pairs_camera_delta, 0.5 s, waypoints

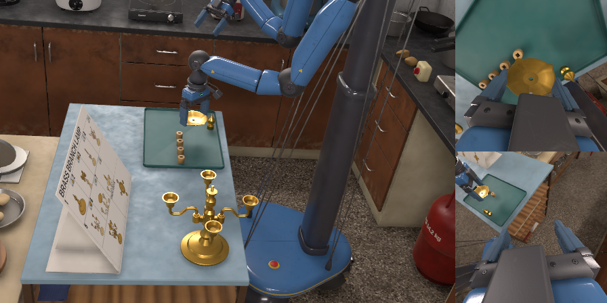R -85 -503 2241, -58 81 -11, -74 -45 50, 94. L -122 -123 1988, -12 81 57, 68 -36 64, 90. Base. Camera 1126, 12 -82 -56

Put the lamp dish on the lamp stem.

R: position x=+0 y=+0 z=+1 | L: position x=+28 y=+55 z=-178 rotation rx=-0.6 ry=-0.6 rz=+0.0 grip=-8 | base forward=+0 left=+0 turn_left=+0.0
